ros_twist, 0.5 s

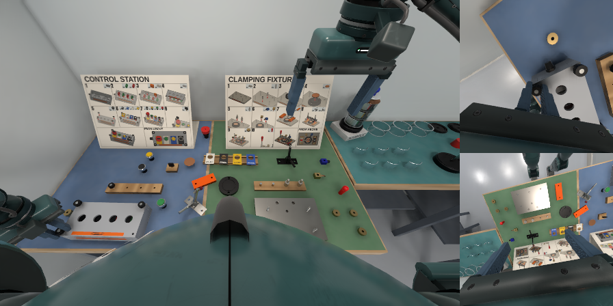R 377 -177 1241, 0 0 -100, 0 100 0, 110. L 243 479 925, 0 0 -100, 74 -67 0, 18. Base. Head 0 50. Camera 106 0 1431, 64 0 -77, 0 -100 0

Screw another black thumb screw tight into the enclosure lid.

right_twist: {linear: {x: 0.000, y: 0.000, z: 0.000}, angular: {x: 0.00, y: 0.00, z: 0.00}}
right_gripper: {position: 0.110}
left_twist: {linear: {x: 0.000, y: 0.000, z: -0.001}, angular: {x: 0.00, y: 0.00, z: -2.09}}
left_gripper: {position: 0.000}
cmd_vel: {linear: {x: 0.000, y: 0.000}, angular: {z: 0.000}}
head: {pan: 0.00, tilt: 0.00}
